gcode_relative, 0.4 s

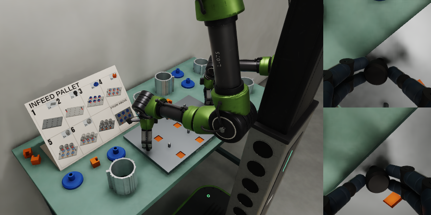R 282 -199 60, -13 12 -98, -75 64 17, 27, tips 0 -24 146, 12 20 147, -12 21 147. L 303 209 61, -11 13 -98, 64 -74 -18, 26, tips 0 22 147, 12 -20 147, -12 -21 147. Base. Camera -265 731 864, 53 -57 -62, -73 -68 0

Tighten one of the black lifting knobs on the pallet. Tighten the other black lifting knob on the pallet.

T1 G91 G1 X-0.4 Y-0.1 Z-0.6 A0.2 B0.1 C-44.1 S9.0
T1 M100 (thumb) 0.0 18.0 -5.3
T1 M100 (index) 0.0 -14.2 -4.1
T1 M100 (middle) 0.0 -13.9 -4.1
T2 G91 G1 X-0.9 Y-0.8 Z-1.1 A-0.2 B0.3 C-44.2 S8.8
T2 M100 (thumb) 0.0 -16.7 -5.6
T2 M100 (index) 0.0 13.2 -3.6
T2 M100 (middle) 0.0 12.1 -3.1
